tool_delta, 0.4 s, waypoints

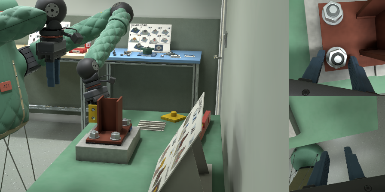R -263 267 1222, 0 100 0, -15 0 -99, 28. L -153 505 1638, 34 93 -17, -45 0 -89, 43. Camera 602, 0 24 97, 100 -2 0

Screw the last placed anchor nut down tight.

R500500500 L501502500500500500491
